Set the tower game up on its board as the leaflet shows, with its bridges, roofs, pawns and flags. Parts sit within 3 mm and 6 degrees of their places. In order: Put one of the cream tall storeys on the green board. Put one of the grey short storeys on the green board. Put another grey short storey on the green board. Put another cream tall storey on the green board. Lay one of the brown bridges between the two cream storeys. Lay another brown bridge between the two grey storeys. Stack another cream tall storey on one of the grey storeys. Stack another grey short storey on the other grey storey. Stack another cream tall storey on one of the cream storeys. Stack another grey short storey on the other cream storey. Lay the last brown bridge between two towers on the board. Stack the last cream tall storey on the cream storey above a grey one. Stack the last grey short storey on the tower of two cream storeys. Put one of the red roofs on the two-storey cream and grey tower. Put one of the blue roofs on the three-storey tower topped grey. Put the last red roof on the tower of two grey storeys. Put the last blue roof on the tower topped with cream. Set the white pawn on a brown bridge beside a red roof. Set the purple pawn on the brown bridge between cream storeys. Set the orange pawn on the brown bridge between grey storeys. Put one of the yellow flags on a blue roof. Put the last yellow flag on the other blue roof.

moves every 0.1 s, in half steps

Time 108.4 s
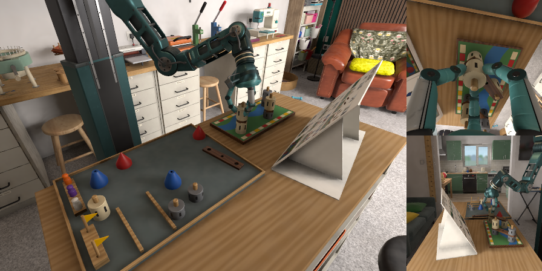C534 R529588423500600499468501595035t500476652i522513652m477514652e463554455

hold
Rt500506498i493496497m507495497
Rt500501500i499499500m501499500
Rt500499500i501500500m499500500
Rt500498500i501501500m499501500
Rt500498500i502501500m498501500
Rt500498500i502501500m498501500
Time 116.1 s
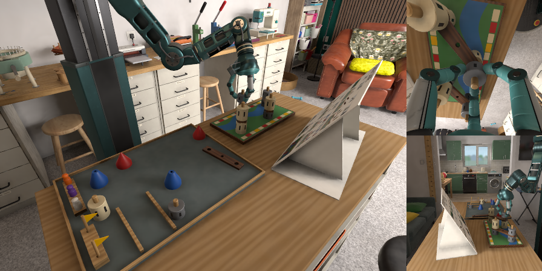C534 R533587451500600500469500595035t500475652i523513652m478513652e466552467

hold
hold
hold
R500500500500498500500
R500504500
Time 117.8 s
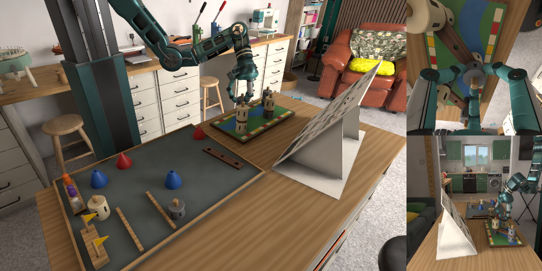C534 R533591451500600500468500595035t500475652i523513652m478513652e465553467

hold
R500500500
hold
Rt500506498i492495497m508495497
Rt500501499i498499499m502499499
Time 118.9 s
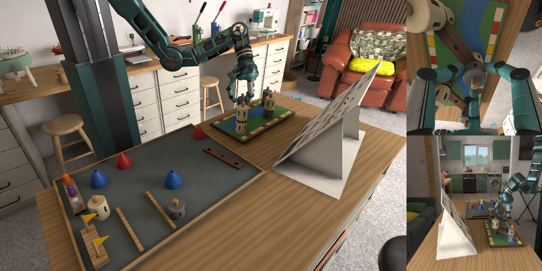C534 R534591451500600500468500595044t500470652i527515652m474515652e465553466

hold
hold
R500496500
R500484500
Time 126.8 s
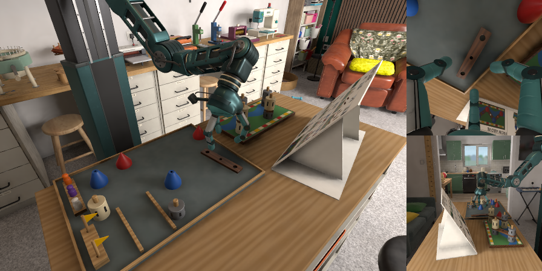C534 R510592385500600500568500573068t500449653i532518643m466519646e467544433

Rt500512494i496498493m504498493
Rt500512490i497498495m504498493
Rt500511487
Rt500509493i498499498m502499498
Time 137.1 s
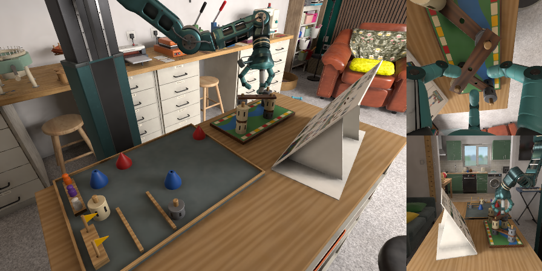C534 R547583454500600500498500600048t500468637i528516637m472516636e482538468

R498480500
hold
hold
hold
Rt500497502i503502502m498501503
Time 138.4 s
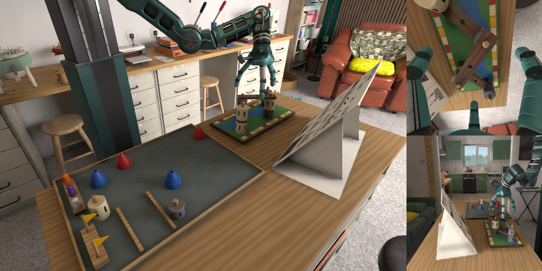C534 R547580454500600500498500600148t500416653i572542652m427542652e483537468

hold
R500498500500500498500t500501500i499500500m501499500
R496494496500500492500t500509500i494497500m506497500
R487488487499502488500t500513500i490494500m511494500
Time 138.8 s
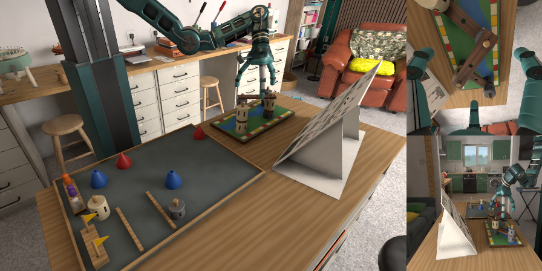C534 R547579453504600500499500600143t500421653i569540653m431540652e481539468

R464482464497504484500t500511500i490494500m511494500
R441478441497506484500t500508500i490494500m510494500
R420482420497510488500t500505500i490494500m510494500
R410486408496512492500t500504500i490494500m511494500
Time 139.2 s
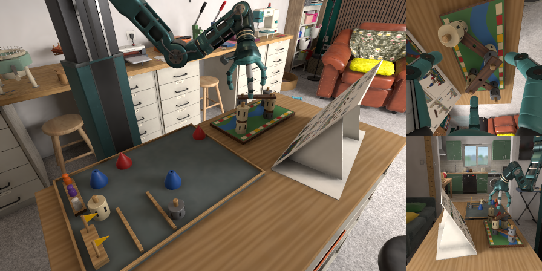C534 R536575442514599498503502600119t500431653i558533653m442533652e471549463

R407490404496510496500t500505500i490494500m510494500
R407494406496510500500t500507500i490494500m510494500
R407494404496512504500t500508500i490494500m511494500
R409496402496512504500t500509500i490494500m510494500
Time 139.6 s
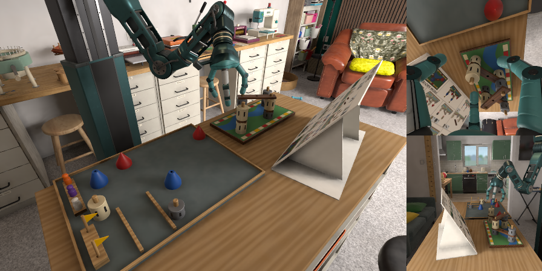C534 R513573418514599493513505599092t500440653i545526653m456525652e458557455

R409498402498512506500t500509500i490494500m510494500
R409502402500512508500t500509500i490494500m510494500
R409504404500512508500t500509500i490494500m510494500
R407504404500510508500t500510500i495497500m504497500
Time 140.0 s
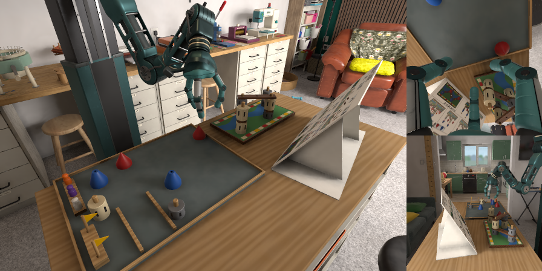C534 R494573397509599493521505598067t500451653i533519653m467519653e450559447

R409504406500510508500t500512500i495497500m504497500
R409504406502512508500t500512500i497498500m503498500
R409506406504512508500t500501499
R407508406504512506500t500504499i492495498m508495498
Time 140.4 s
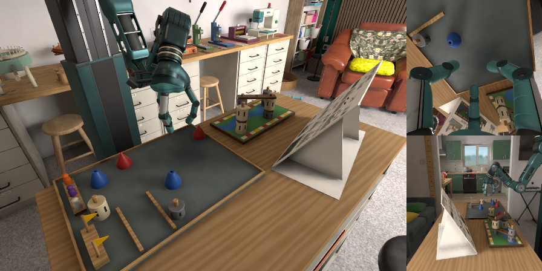C534 R474574377504600496529503596055t500461652i529517653m471517652e444559437

R409512404502512504500t500505500i499499500m501500500
R409514404502512504500t500505499i497498499m503498499
R409516404502510504500t500501500i503502501m497502501
R409520404502510504500t500501500i501501500m499501500
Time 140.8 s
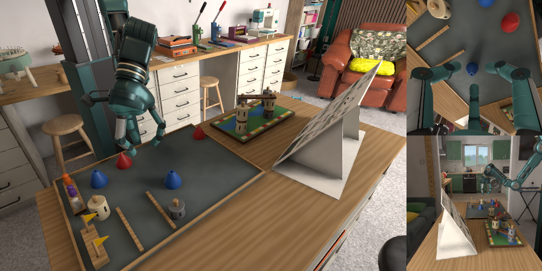C534 R454578357501600499536501593049t500465652i527516652m473516652e437556426

R409524404502510502500i502501501m498501501
R414528408500510500500
R424536419498510500500t500501500
R439542435498508502500
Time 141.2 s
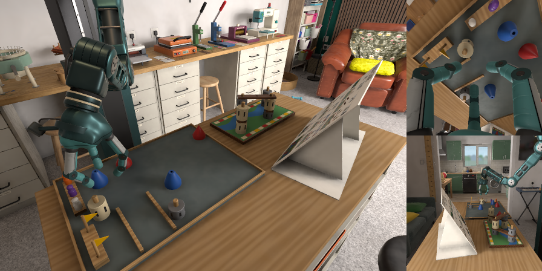C534 R436585338500600501543499590050t500466652i529516653m471516653e430550415

R464538460498506500500
R485528481498502500500
R496518494
R500510498
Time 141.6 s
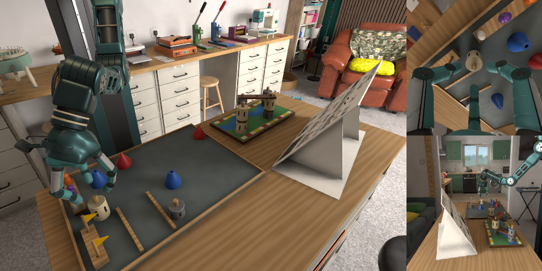C534 R432590334500600500544500590050t500466652i529516653m471516653e427549412

hold
hold
hold
R500516500
R500532500500502500500
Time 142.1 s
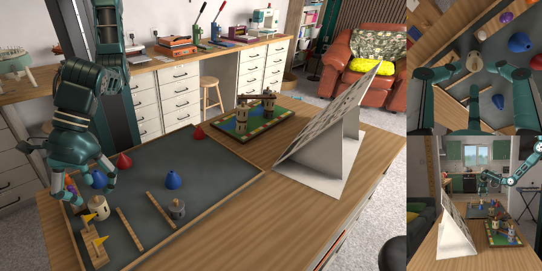C534 R432591334500600500544500590050t500466652i529516653m471516653e427549413

R500548500
R500556500t500502500i497498500m503498500
R500548502t500504500i495497500m505497500
R500528502
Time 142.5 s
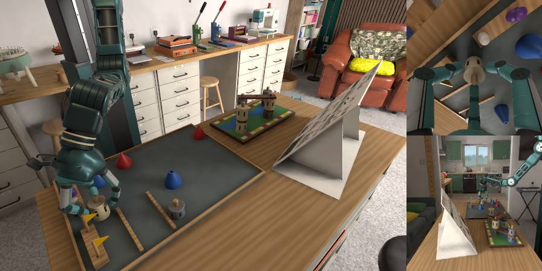C534 R432602334500600500545500589046t500468652i526515653m474515653e427550414

R500512500t500504501i495497500m505497500
Rt500504501i495497500m505497500
R500500500t500505500i495497500m505497500
Ri499499499m501500499
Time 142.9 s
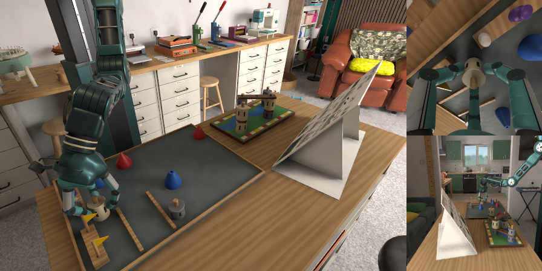C534 R432604334500600500545500589037t500473653i523513653m477513653e427550414

Rt500505498i493496497m506496497
Rt500509496i488493494m512493494
R500498500t500512495i484491493m516491493
R500486502
R504468504
R515444511500498500500
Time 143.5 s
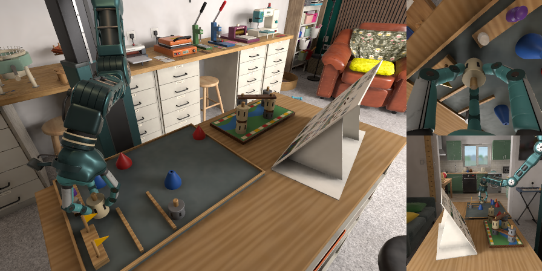C534 R432601334500600500545500589035t500474652i522513653m478512652e427550414

R527424525500496500500
R548420544498494500500
R569424561498492500500
R582436574500490500500
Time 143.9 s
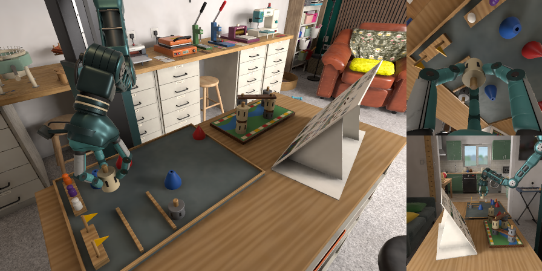C534 R442584343500600498541502591035t500474652i522513653m478512652e431552418

R588448580500490500500
R590458584498490498500
R592464586498490498500
R592470588498490498500
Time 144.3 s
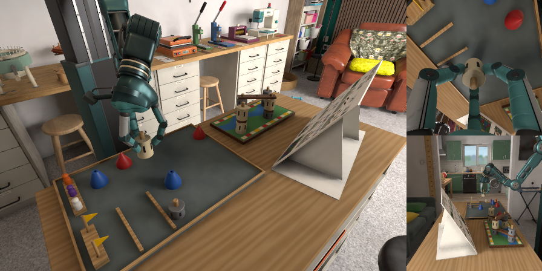C534 R461575360501600496534504594035t500474652i522513653m478512652e439555426

R594474588498488496500
R596480590498488494500
R596482590498488494500
R596484588498488494500
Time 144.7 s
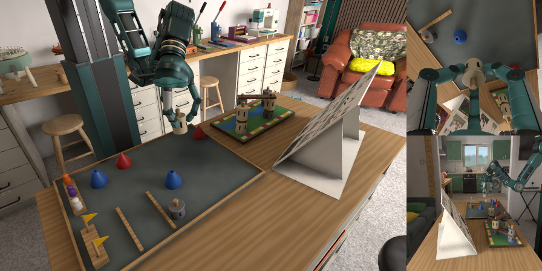C534 R481570379505600493526506596035t500473652i522512653m478512652e448556435

R596484588498488494500
R594486586498490494500
R594488586500490494500
R596490586500488494500
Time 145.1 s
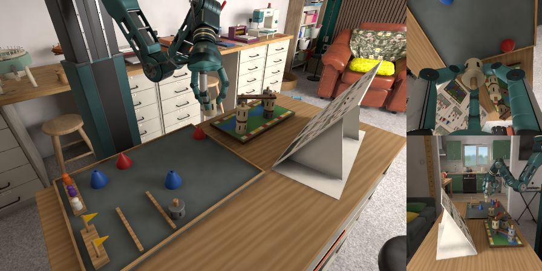C534 R502567398510599491519507598035t500473652i522512653m478512652e457555444

R596492586502488494500
R596494586502488494500
R596496586504488496500
R596498586504488500500
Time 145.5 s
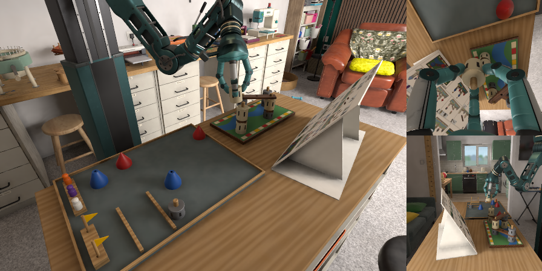C534 R523565416514599493510506599035t500473652i522512653m478512652e467550452

R596500586504488502500
R596502586504488504500
R594504586504488506500
R594506586504488508500
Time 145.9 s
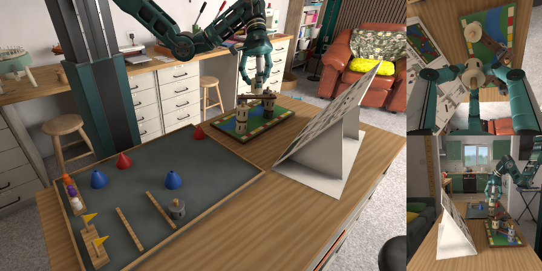C534 R544566435510599497501503600035t500473652i521512653m478512652e480540460

R590512582504490510500
R577520568504492510500
R560524551502494510500
R533524526502496506500
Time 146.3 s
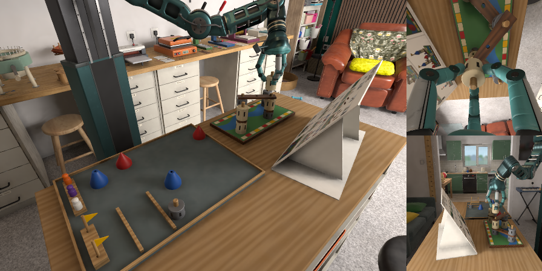C534 R560570450501600499495501600035t500473652i521512653m478512652e493522467

R510520508502498504500
R500516498
R500508496
hold
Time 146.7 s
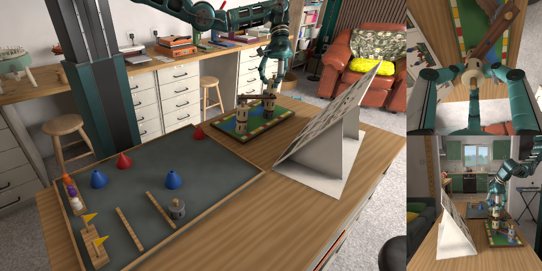C534 R561573452499600500494500600035t500473652i521512653m478512652e495519468

hold
hold
R500502498
R502506498
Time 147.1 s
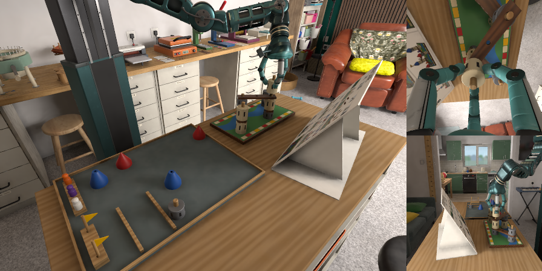C534 R561574451500600500494500600035t500473652i521512652m478512652e494519467

R502510500
R500510500
R500510500
R500510500
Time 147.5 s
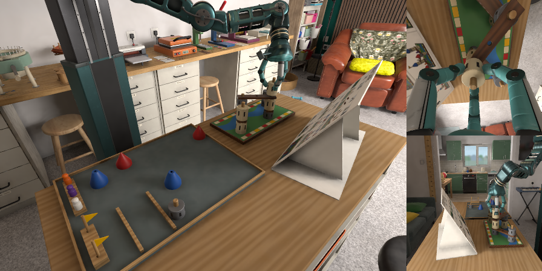C534 R562576451500600500494500600035t500473652i521512652m478512652e495519467

R500510500
R502510500
R502510502
R500512502
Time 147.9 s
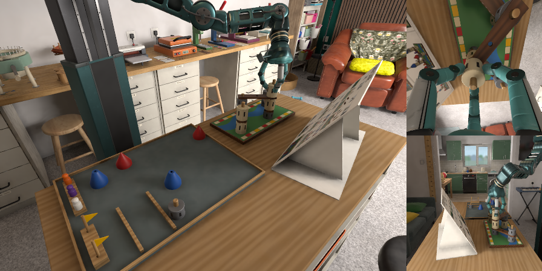C534 R562578451500600500494500600034t500473652i521512652m478512652e495518467

R500500500
R500500500500500500500
hold
hold
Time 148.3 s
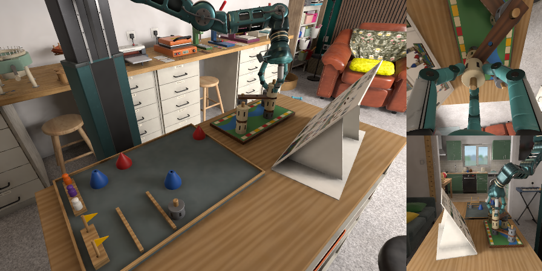C534 R562578451500600500494500600035t500473652i521512652m478512652e495518467

hold
hold
hold
Rt500511496i487493494m513493494
Rt500505499i494497498m506497498
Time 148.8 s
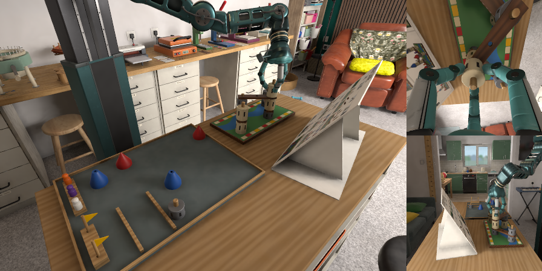C534 R562578451500600500494500600035t500473653i522512653m478513652e495518467

Rt500499500i500500501m500500501
Rt500499500i501501500m499501500
Rt500498500i501501500m499501500
Rt500498499i502501499m498501499
Rt500496500i503502500m497502500
Rt500495500i506504500m495503500
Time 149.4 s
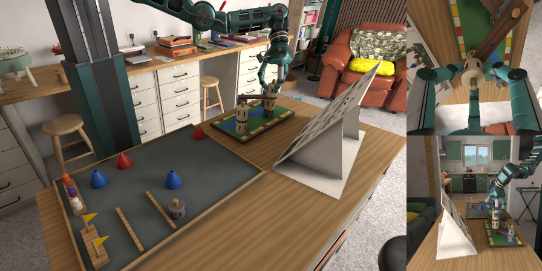C534 R562578452500600500494500600041t500470652i524514653m476514652e495518468

Rt500497500i505503500
hold
R500498500
R500488500
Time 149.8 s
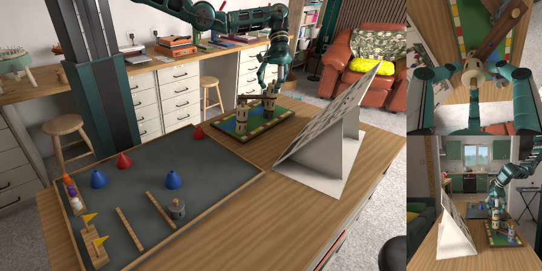C534 R562578451500600500494500600050t500467652i529517653m472516653e495518467

R500474500
R500456500
R498438498
R487442479
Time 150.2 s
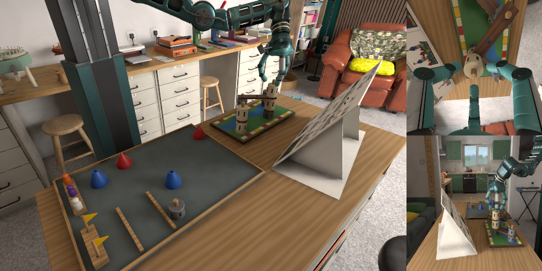C534 R562569451500600500494500600050t500467652i529517653m471516653e495518467

R468460453500498500500
R446478424
R433488403500496502500
R427494393500496502500
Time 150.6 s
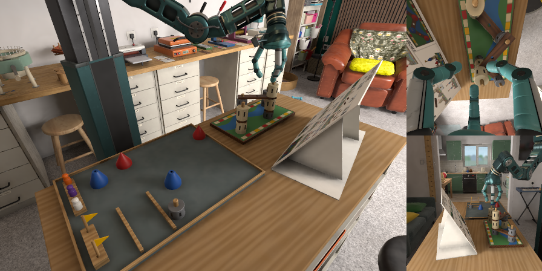C534 R554563440501600500493500600050t500467652i529517653m471517653e489529460

R421496392500496502500
R421500392
R421502392498496500500
R421506392
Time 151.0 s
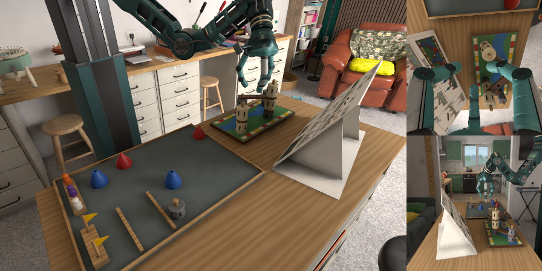C534 R535562414500600500489500599050t500467652i529517653m471517653e479539447

R421508392500496500500
R423510390
R423510388500496502500
R423514392
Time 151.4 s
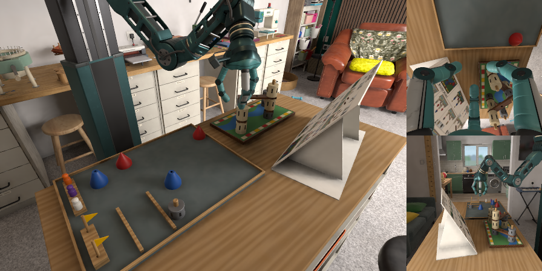C534 R518564390500600500487500599050t500467652i529517653m471517653e469543435

R425516393498498500500
R425520393498496500500
R425524393
R427530393500498500500
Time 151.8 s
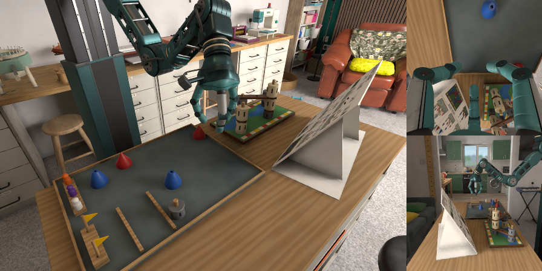C534 R502569367500600500484500599050t500467652i529517653m471517653e459544424

R427534395498496500500
R427544399
R429552401498498498500
R440562415498498498500
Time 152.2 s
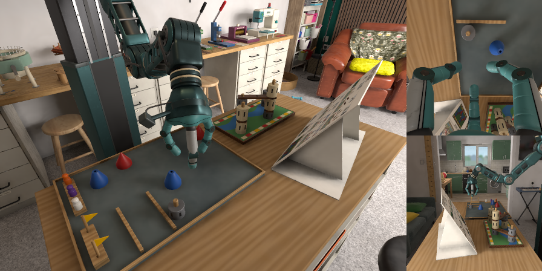C534 R486578344500600500482500598050t500467652i529517653m471517653e450542414

R453570434498498500500
R472562459498498500500
R489542482
R500524496
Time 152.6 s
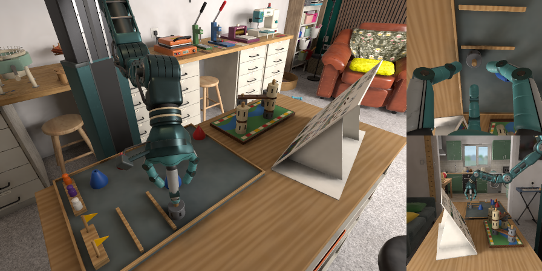C534 R479590334500600500481500598050t500467652i529517653m471517653e446541410

R502514502
hold
hold
hold
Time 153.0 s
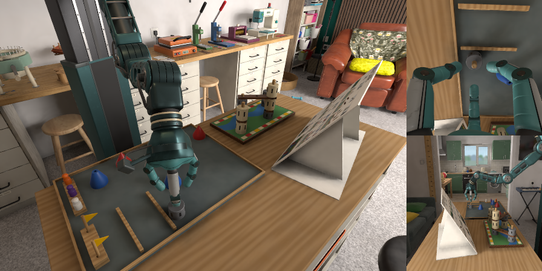C534 R479592335500600500481500598050t500467652i529517653m471517653e446541410

R500510500
R498524500
R498542500
R498554500
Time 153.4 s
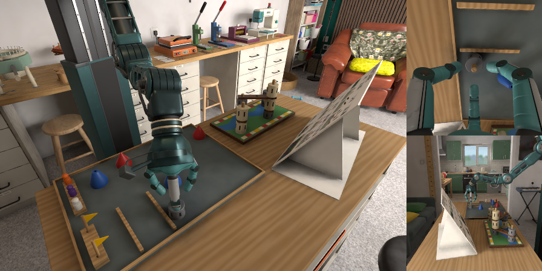C534 R479597334500600500481500598050t500467652i529517653m471517653e445542411

R500552500
R500544498t500503500i497498500m503498500
R502530498t500505500i495497500m505497500
R500518500
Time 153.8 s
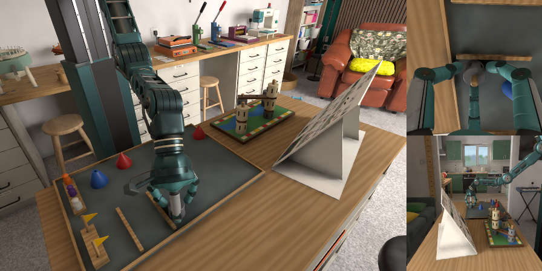C534 R479606334500600500481500598048t500468652i528516653m472516653e446541410

Rt500505500i495497500m505497500
Rt500505500i495497500m505497500
R500500500t500505500i495497500m505497500
Rt500501500i497498499m503498499
Rt500505498i492495496m508495496
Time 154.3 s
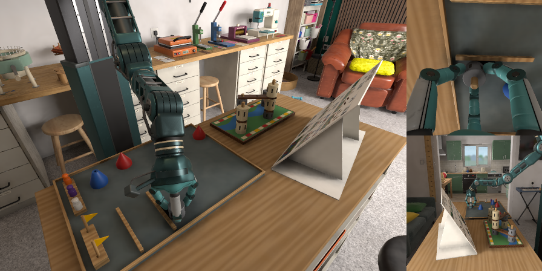C534 R479608334500600499481501598037t500474653i523513654m477513654e446541410

Rt500509496i487492493m514492493
R500498500t500511495i485492493m515491493
R502486500
R502468502
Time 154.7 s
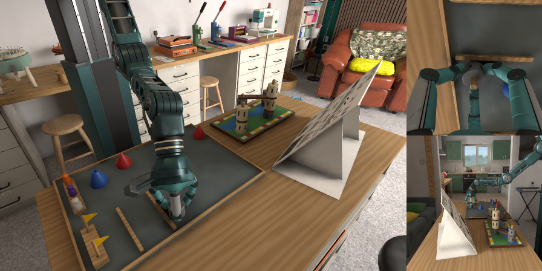C534 R479607334500600500481500598035t500475652i522513652m478513653e446541410

R509442514
R515422527502498500500
R530414551
R542416574502496500500
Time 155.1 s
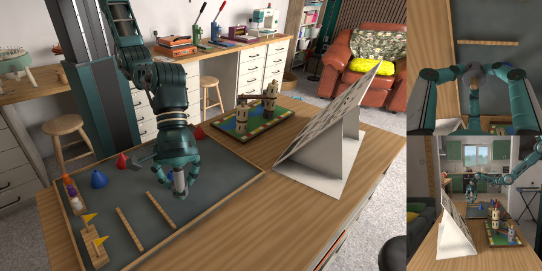C534 R482592340500600500480500598035t500475652i522513652m478513653e446544414

R552426592
R557436601502496500500
R561448605502496502500
R561456607502496502500
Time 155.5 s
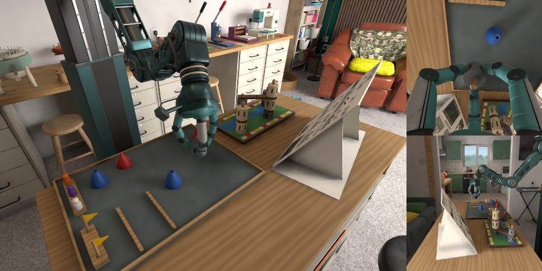C534 R494578361500600499477501597035t500474652i522513652m478513653e452549424

R563462609502496500500
R563466611502494500500
R565474615
R565480615502496502500
